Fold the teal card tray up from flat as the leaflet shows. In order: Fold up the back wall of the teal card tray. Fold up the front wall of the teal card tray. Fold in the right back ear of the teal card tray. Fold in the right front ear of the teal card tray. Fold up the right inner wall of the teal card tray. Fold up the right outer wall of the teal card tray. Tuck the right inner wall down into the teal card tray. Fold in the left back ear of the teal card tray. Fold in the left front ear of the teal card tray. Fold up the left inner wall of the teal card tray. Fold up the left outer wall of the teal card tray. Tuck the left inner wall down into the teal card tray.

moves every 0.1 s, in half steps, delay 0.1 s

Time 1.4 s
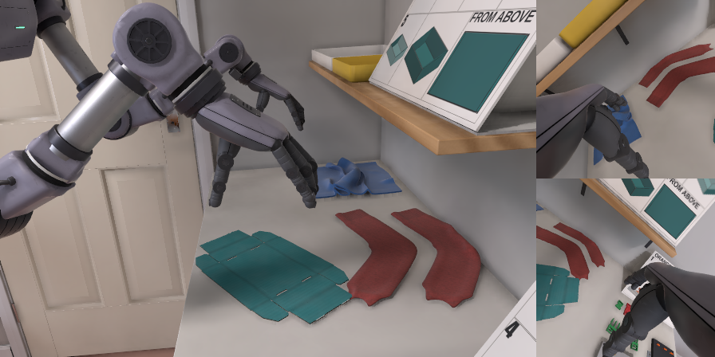C521 R490555375500600500600500505096t515488623i526605624m505606625r484606622l460602603e400553375 L498567515500600500400500495096t515512623i526395624m505394625r484394622l460398603e402552498

hold
B495498500
B483494500
B468490500
B458487501
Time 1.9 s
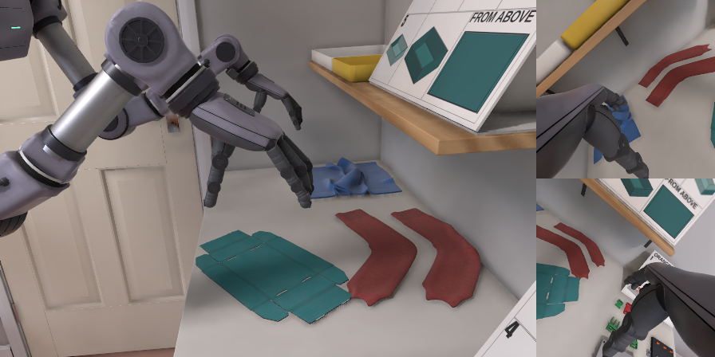C521 R485555373500600500600500505096t515488623i526605624m505606625r484606622l460602603e394553372 L492567513500600500400500495096t515512623i526395624m505394625r484394622l460398603e396552495

B458487501
B468489501
B484495500
hold
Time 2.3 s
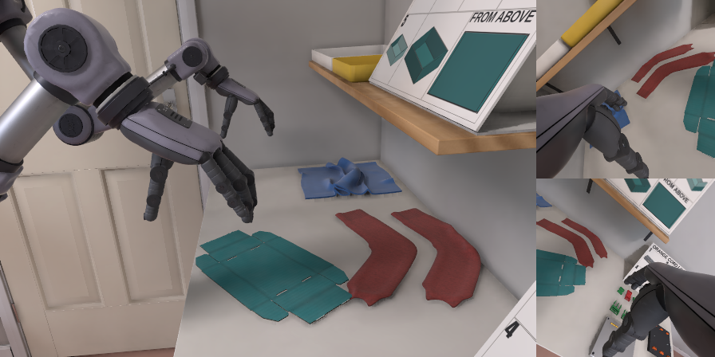C521 R470555367500600500600500505096t515488623i526605624m505606625r484606622l460602603e381553367 L477568508500600500400500495096t515512623i526395624m505394625r484394622l460398603e383552490

hold
hold
hold
hold
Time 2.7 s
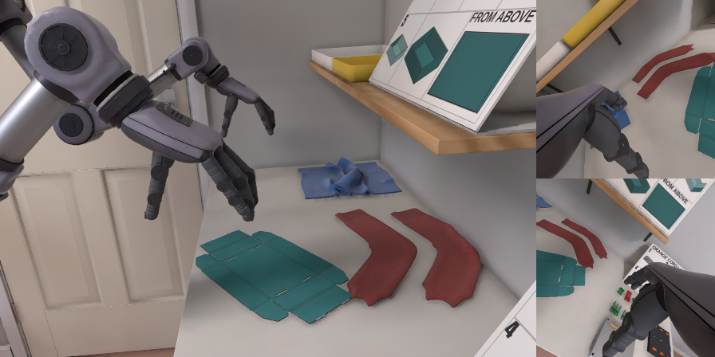C521 R471555368500600500600500505096t515488623i526605624m505606625r484606622l460602603e381553368 L478567508500600500400500495096t515512623i526395624m505394625r484394622l460398603e383552491

hold
R508502512497484499500 L502498489502516499500
R515504524496468498500 L505498478504532500500
R519506533496460498500 L507494474504540500500
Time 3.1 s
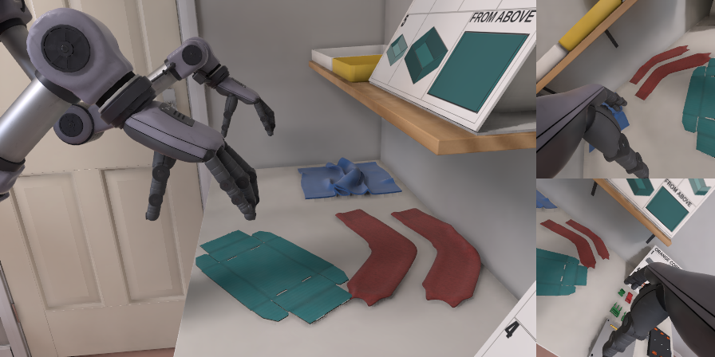C521 R473556370501600498599500516096t515488623i526605624m505606625r484606622l460602603e382553368 L479567506500600502400500506096t515512623i526395624m505394625r484394622l460398603e384552491

R517504534496460498500 L506492472503540498500
R515506535496462498500 L506494472503540498500
R514506534496462498500 L506496472504538500500
R516508532495462496500 L507496474504538500500
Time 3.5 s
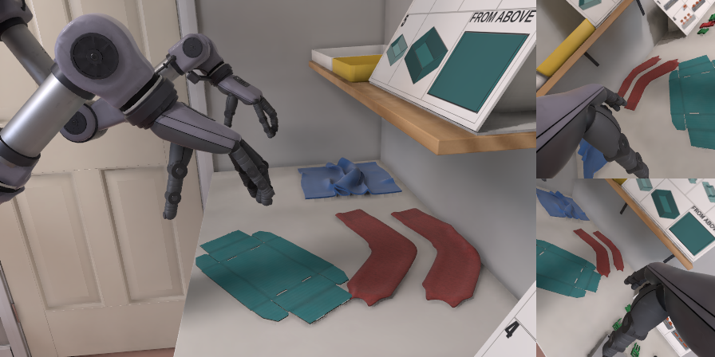C521 R476557378503600496590499543096t515488623i526605624m505606625r484606622l460602603e386552372 L480566501502600505406501534096t515512623i526395624m505394625r484394622l460398603e386550491

R516508532495460496500 L507496474504538500500
R514508534496460498500 L504496473503540498500
R513506532494462499500 L503494472503540498500
R515504531494462499500 L503496472504538500500
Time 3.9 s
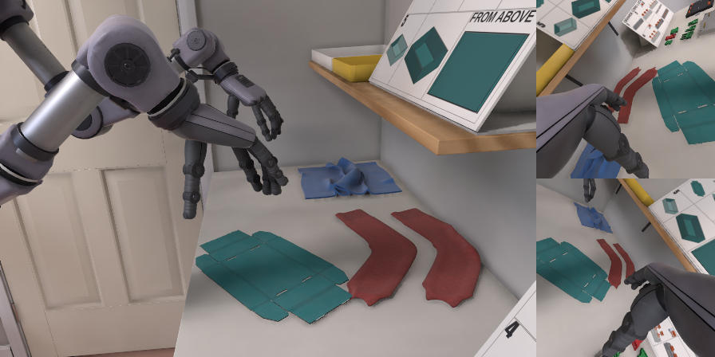C521 R479559384506600493574500567096t515488623i526605624m505606625r484606622l460602603e391550376 L481565495505600507419500559096t515512623i526395624m505394625r484394622l460398603e390548491

R515506531496462498500 L502498473504538500500
R515508531496460498500 L503496472503540501500
R514510529496462498500 L505494471503538501500
R517508530496462498500 L506492472503538498500
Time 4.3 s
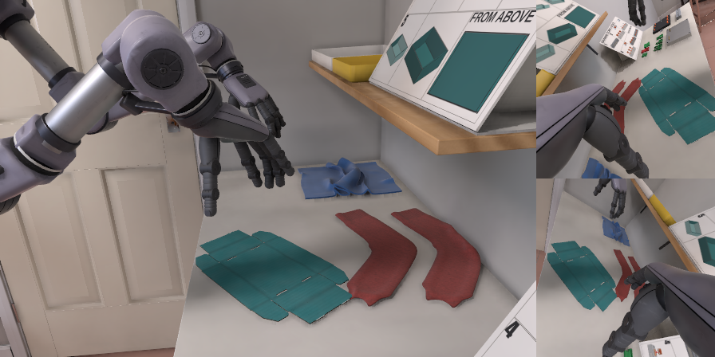C521 R483560390510599492553502585096t515488623i526605624m505606625r484606622l460602603e397548380 L482564489507599508439498579096t515512623i526395624m505394625r484394622l460398603e394545491

R518508531496462498500 L504494473503538498500
R517508534494460499500 L504494476504540500500
R515508535494462499500 L504494476504540500500
R517506534495462496500 L504494473504538500500
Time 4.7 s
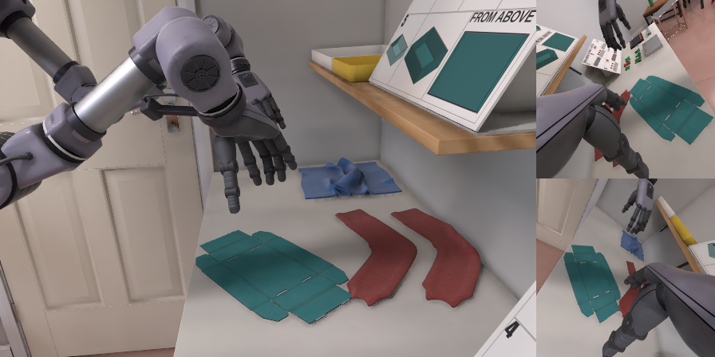C521 R486562397513599492527504596096t515488623i526605624m505606625r484606622l460602603e403543385 L483563484511599509464496593096t515512623i526395624m505394625r484394622l460398603e399541490

R515506531496464498500 L504496473504536500500
R509504518497478499500 L504496483502522499500
hold
hold
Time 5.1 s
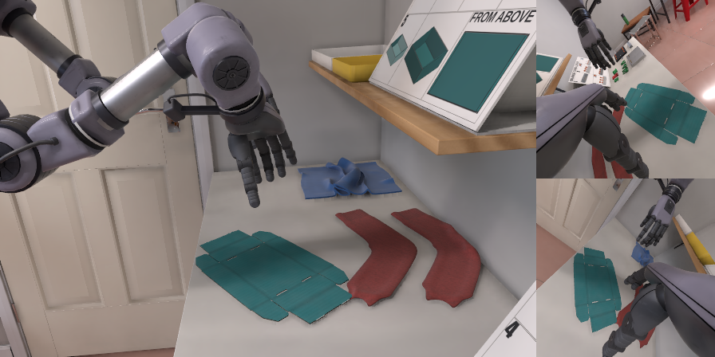C521 R489563402516598492510506599096t515488623i526605624m505606625r484606622l460602603e407540389 L484562480513599509480494598096t515512623i526395624m505394625r484394622l460398603e402538488

R500500500500500500500
L500500500500500500500
hold
hold
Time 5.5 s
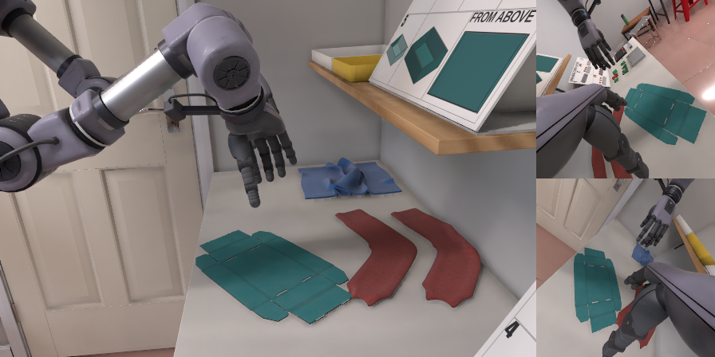C521 R489563402516598492510506599096t515488623i526605624m505606625r484606622l460602603e407540389 L484562480513599509480494598096t515512623i526395624m505394625r484394622l460398603e402538488

R500506500 L500506500
R500516500e499518498 L500516500e501516502
R498528501e499532498 L500528500e501530502
R497540499e499542498 L498538501e501540502
R500548500e497544499 L500548500e498544501
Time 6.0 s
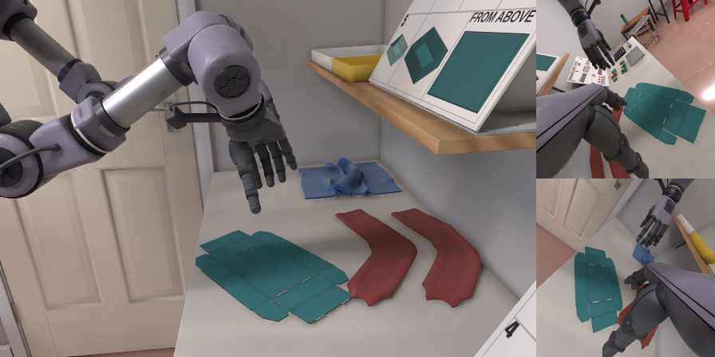C521 R488567402516598492510506599096t515488623i526605624m505606625r484606622l460602603e407545389 L484566480513599509480494598096t515512623i526395624m505394625r484394622l460398603e402543488

R502554499e497546499 L500554500e498546501
R500550500e497546499 L500552500e498544501
R500546500e497546499 L500546500e500544500
R500542500e499544498 L500542500e500544500
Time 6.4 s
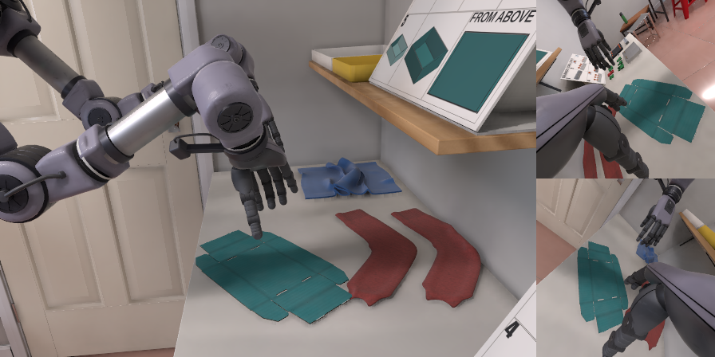C521 R488578402516598492510506599096t515488623i526605624m505606625r484606622l460602603e407555389 L484577480513599509480494598096t515512623i526395624m505394625r484394622l460398603e401553488

R500542500e500544500 L500542500e500544500
R500544500e499544498 L500544500e500544500
R500542500e500544500 L500542500e501544502
R500542500e500544500 L500542500e501542502
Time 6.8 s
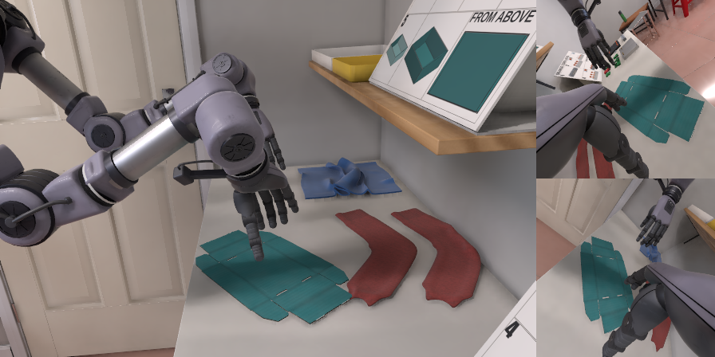C521 R488587402516598492510506599096t515488623i526605624m505606625r484606622l460602603e407564389 L484587480513599509480494598096t515512623i526395624m505394625r484394622l460398603e401562488

R500542500e500544500 L500542500e500542500
R500544500e499544498 L500544500e500542500
R500542500e499544498 L500542500e500542500
R500544500e499544498 L500544500e500544500
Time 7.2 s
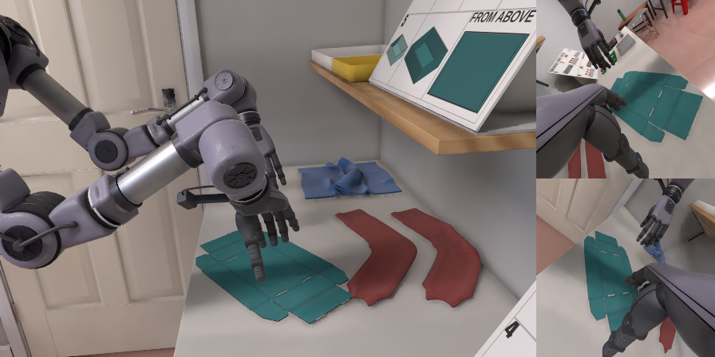C521 R488596402516598492510506599096t515488623i526605624m505606625r484606622l460602603e407573389 L484595480513599509480494598096t515512623i526395624m505394625r484394622l460398603e401571488

R500544500e500544500 L500542500e500544500
R500544500e500544500 L500542500e500542500
R500542500e500544500 L500542500e500542500
R500538500e500542500 L500540500e500542500
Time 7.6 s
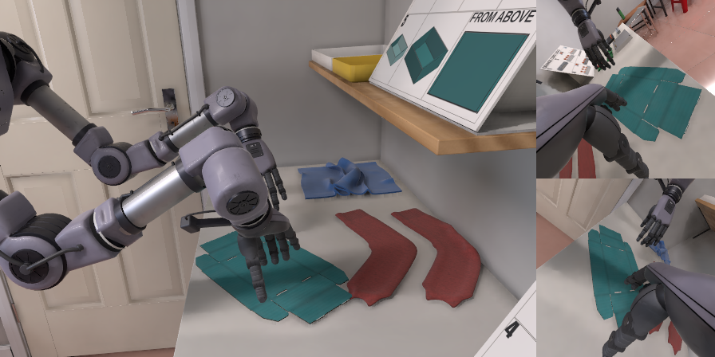C521 R488605402516598492510506599096t515488623i526605624m505606625r484606622l460602603e407582389 L484604480513599509480494598096t515512623i526395624m505394625r484394622l460398603e401580488

R500530500e502540499 L500532500e503540501
R500520500e502530499 L500520500e504530500
hold
L502502499
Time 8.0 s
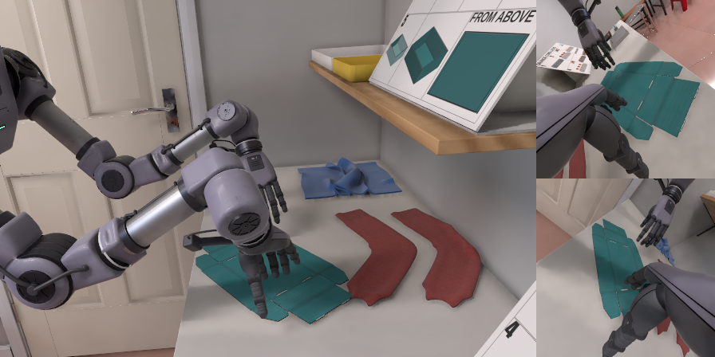C521 R488611402516598492510506599096t515488623i526605624m505606625r484606622l460602603e407588389 L483610480513599509480494598096t515512623i526395624m505394625r484394622l460398603e402586488

hold
hold
hold
R521520503501500497500 L482538497499500503500
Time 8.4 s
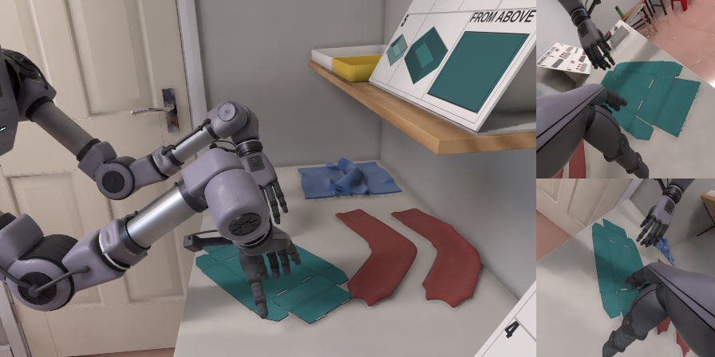C521 R488611402516598492510506599096t515488623i526605624m505606625r484606622l460602603e407588389 L484610480513599509480494598096t515512623i526395624m505394625r484394622l460398603e402586488

R543536508500500496500 L466572496
R549542509500500496500 L469566496499500503500
R544538510501500494500 L487530499
R531528508 L500510500
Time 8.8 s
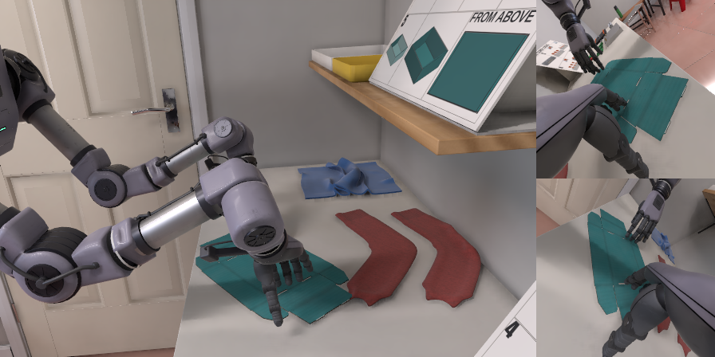C521 R496618403518598492510506599096t515488623i526605624m505606625r484606622l460602603e412584391 L478621479512599508480494598096t515512623i526395624m505394625r484394622l460398603e396591488

R512518504 L500510500
R498514501499500498500
R494512502 L498510501
R482508497 L509510503
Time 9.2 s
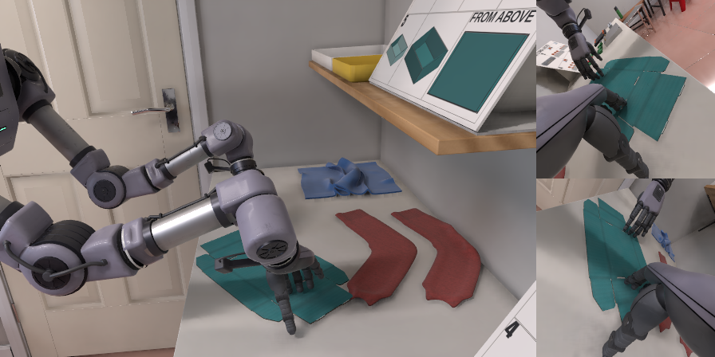C521 R499621404520598493510505599096t515488623i526606624m505606625r484606622l460602603e412583391 L479621479512599507480495598096t515512623i526394624m505393625r484394622l460398603e396591488

R468508494499500503500 L519508507503500501500
R472506494 L514508507m500500501
R486506497
L499508503503498501500
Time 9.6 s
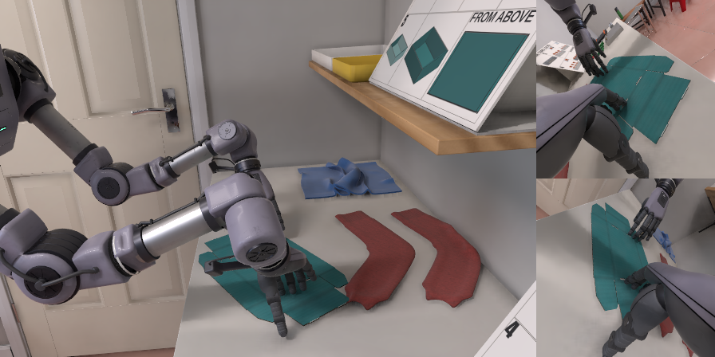C521 R495621403520598493510505599096t515488623i526606624m505607625r484606622l460602603e409587390 L482621480513599507481496598096t515512623i526394624m505392625r484394622l460398603e398590489

Lm500502501
R497504499
R502490499i500498501
R513476499498500501500 Lm500502502
R537470495497512495500 Lm500503502
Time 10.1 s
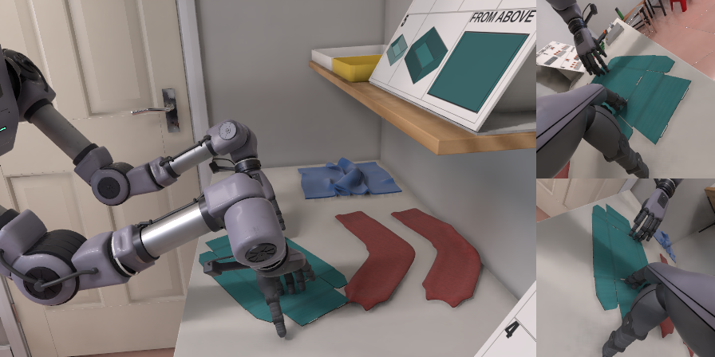C521 R495620403519598493510505599096t515488623i526605624m505607625r484606622l460602603e410585390 L482621480513599507481496598096t515512623i526394624m505392625r484394622l460398603e398590490

R557476492497524488500i500501500
R564480492496530483500 Li500501500
R561484494496530483500 Lm500503501
R563490495495530484500
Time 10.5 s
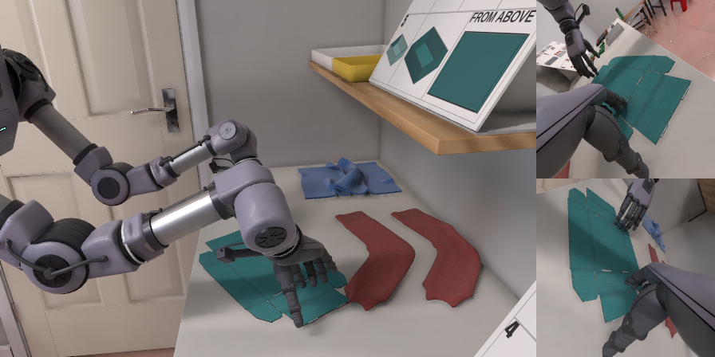C521 R507615401525596487527506596096t515488623i526605625m505606625r484606622l460602603e414581392 L482621480513599506481496598096t515512623i526395624m505393626r484394622l460398603e398590490

R565500494495528484500
R569504496495526484500 Li500501501m500504501
R567508497493524485500 Li500500501
R556516498494516490500
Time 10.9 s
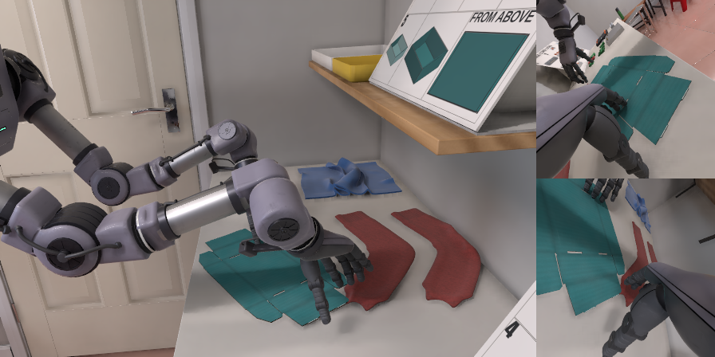C521 R521615400531593479546505589096t515488623i526604625m505606625r484606622l460602603e419574396 L482621480513599506481496598096t515512623i526395624m505393625r484394622l460398603e398590490

R537526498
R518526498501502497500
R506520498
R500516500 Li500498500m500504501
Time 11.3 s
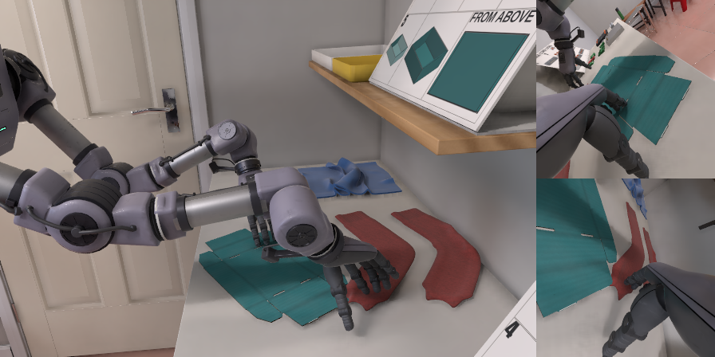C521 R528619399533591475550505586096t515488623i526604625m505606625r484606622l460602603e423568396 L482621480513599506481496598096t515512623i526396625m505393625r484394622l460398603e398590490

R500514500 L497508507
R500508500 L493510514
L487510525i500499500
R496506500498500501500 L482508531m500506501
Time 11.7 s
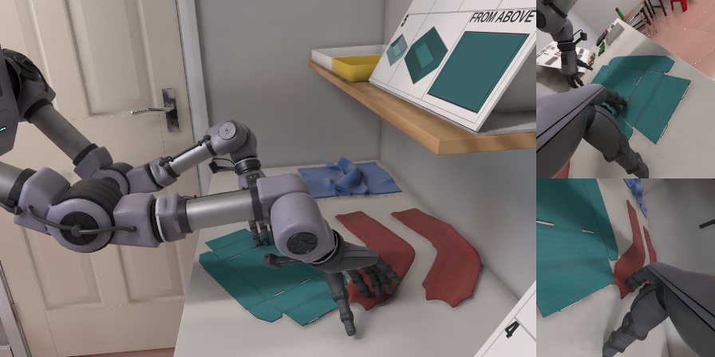C521 R529621399533591476550504586096t515488623i526605625m505606625r484606622l460602603e423568396 L482621481513599506480496598096t515512623i526393624m505391625r484394622l460398603e397591491

L477508531503500505500m500507501
Ri500502499 L478510528i500502500m500507501
L480510527m500507501
L484508520
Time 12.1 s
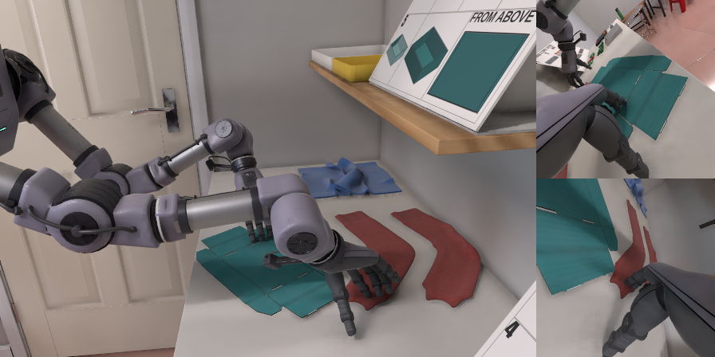C521 R529621399534591476550505586096t515488623i526605625m505606625r484606622l460602603e423568396 L478621486513599506480497598096t515512623i526394624m505392625r484394622l460398603e395593495

L490508511505500504500i500501501m500507502
Lm500507502
Ri500504499 Li500502501
R496504500 Li500502500m500507502
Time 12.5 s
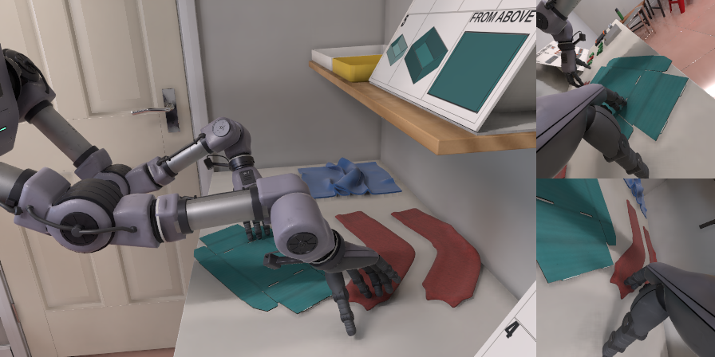C521 R529621399534591476550504586096t515488623i526604625m505606625r484606622l460602603e423568396 L477621488512599506480496598096t515512623i526394624m505393625r484394622l460398603e394593495

R491486501
R485468503499498503500 Lm500507502
R463470512502488506500i500499500 Li500502501
R440482522503478512500i500498501 Li500504501
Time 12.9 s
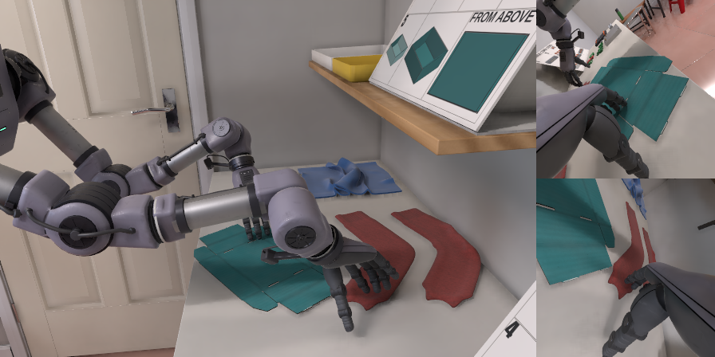C521 R527617400533591476550505587096t515488623i526608624m505606625r484606622l460602603e422570396 L477621488512599506480496598096t515512623i526396624m505393625r484394622l460398603e395593495

R422492526504472517500 Li499505502
R420494527505472516500 Li499506502
R420504527505470516500 Lm500507501
R420518527505470518500 Li499506501
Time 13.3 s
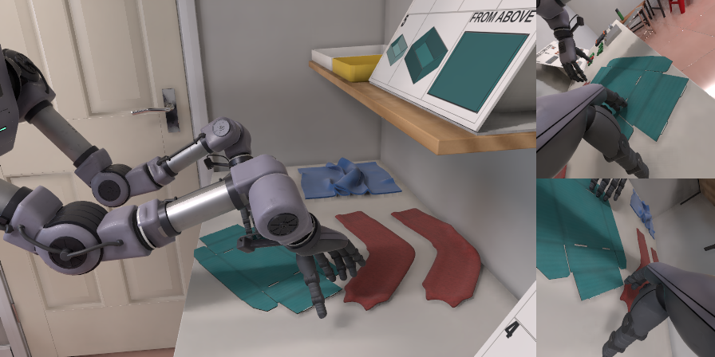C521 R511614405528595484531507595096t515488623i526606624m505606625r484606622l460602603e414581396 L477621488512599506480496598096t515512623i526398626m505394626r484394622l460398603e395593495

R420524527505470518500
R425526527505472516500
R453524519504482509500
R483520506502494506500 Li499506502m500504501
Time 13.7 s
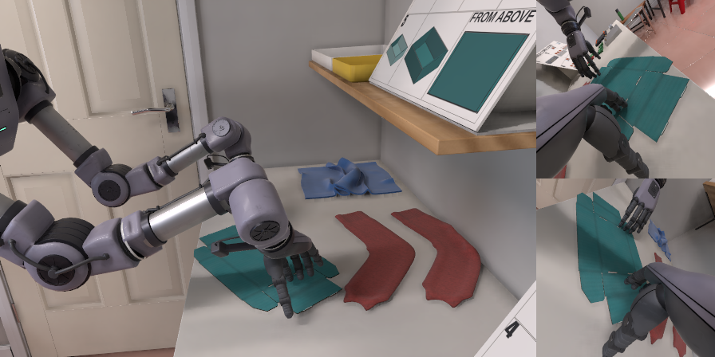C521 R496619411521597492511506599096t515488623i526606624m505606625r484606622l460602603e409586397 L477621488512599506480496598096t515512623i526398625m505396626r484394622l460398603e395593495

R497516499 Li499507502
R498514497 L499510506i499508502m500503501
R487510494 L509512506506500501500
R476510489499500503500 L523512509506500498500m500502501
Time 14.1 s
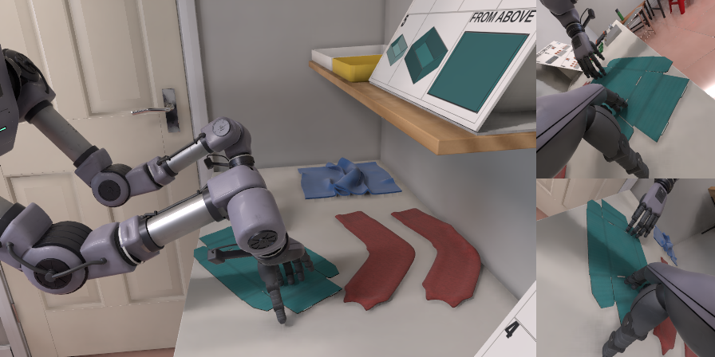C521 R495621411519598493510505599096t515488623i526607624m505607625r484606622l460602603e408587396 L477621488512599506481496598096t515512623i525399626m505396626r484394622l460398603e395593496

R466508484499500506500 L534512502i499507501m500501500
R457510478499500506500i500498501 L542510492505498497500i499507501m500499500
R454510473499500506500i500497501 L550512478507498496500
R453510471497500507500m500499501 L553512468507498496500m500497499
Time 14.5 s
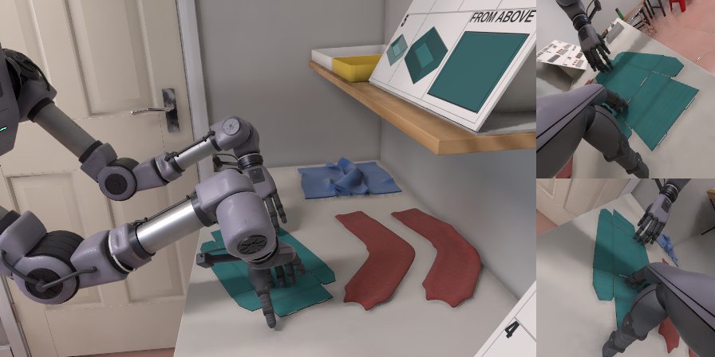C521 R489621408518598494510504599096t515488623i526607624m505607625r484606622l460602603e403592393 L486621487514599506481497598096t515512623i525404626m505397626r484394622l460398603e402587495

R459510474497498507500 L548512464507498496500i500503501m500497499
R466510477i500497501 L539514465
R478512484 L520512475
Ri500497501 Li500497500
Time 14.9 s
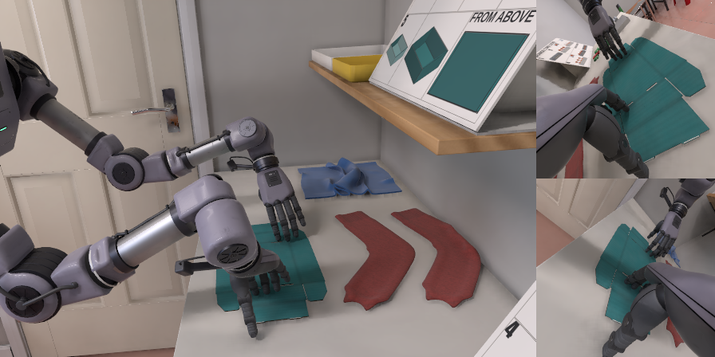C521 R483621404516599494510504599096t515488623i526606624m505607625r484606622l460602603e400594389 L495621481516598507481496598095t515512623i524410628m505394625r484394622l460398603e407582492

Li500495499
Rm500498501 Li501494499
R491510497 L497510495i501493498
R491500497 L497502495i501491498
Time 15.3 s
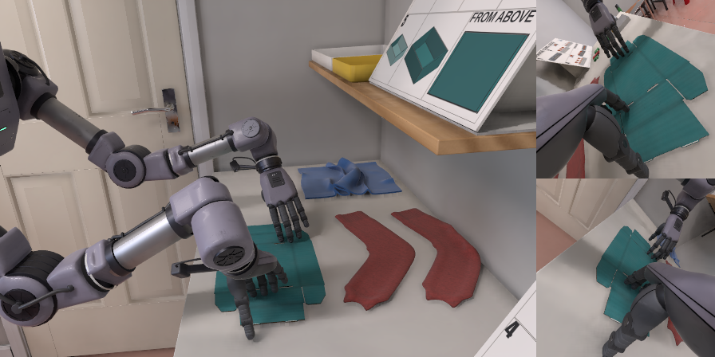C521 R482621403516599495510504599096t515488623i526605624m505606625r484606622l460602603e399595389 L496621481516598508481495598095t515512623i524409628m505394625r484394622l460398603e408581492

R492486495 L498486494i501491498
R493454497 L500452493i501493498
R498430501498500501500i500501500m500501500 L503428498i500497499
R501448502i500502499m500501499 L506446501
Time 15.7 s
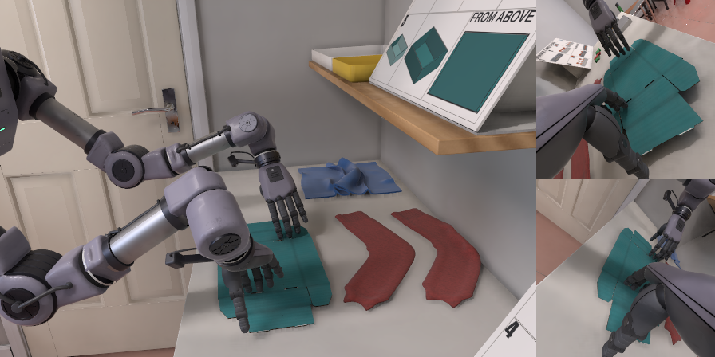C521 R481613403515599493509505599096t515488623i526604625m505605626r484606622l460602603e401593389 L496612479516598509480494598096t515512623i525400625m505394625r484394622l460398603e409579490

R500480500 Li500501500
L497500499500500500500i500497500
Ri500501500 L497502499i500495499
hold
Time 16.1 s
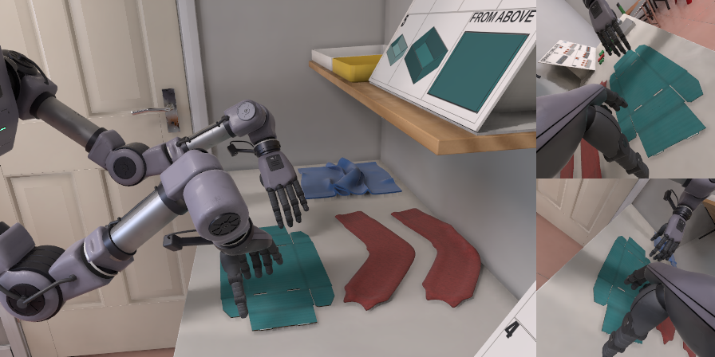C521 R480610403514599493509506599096t515488623i526606624m505606625r484606622l460602603e402592389 L496610480517598509480494598096t515512623i526396625m505394625r484394622l460398603e409578490

hold
hold
Rm500499500
Rm500485500r501492501l500499501
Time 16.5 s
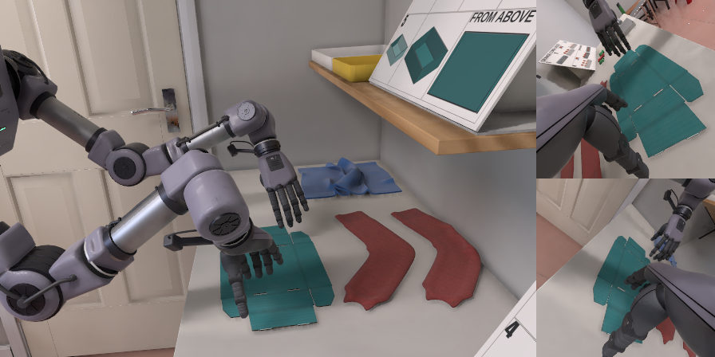C521 R481610403514599493509506599096t515488623i526606624m505606625r484606622l460602603e402592389 L496610480517598509480494598096t515512623i526398626m505394625r484394622l460398603e409578490

Rm500453485r503462496l504480506
Ri500499500m500445465r505437470l511449498
Rm500457453r504446450l512438471
Rm500482464r502472454l508458452
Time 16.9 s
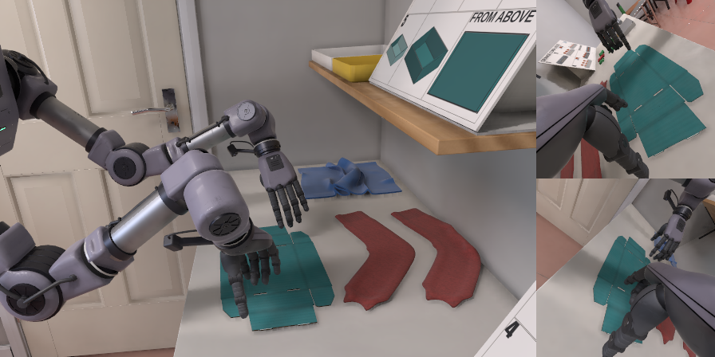C521 R481610403514599493509506599074t515488623i526604625m505549593r489545595l471552601e402592389 L496610480517598509480494598096t515512623i526398626m505394625r484394622l460398603e409578490

Rr500494475l503484461
Rm500499494
Rr500500495l500500495
Rr500501496l500501497 Lt505497501i501494498m500499500
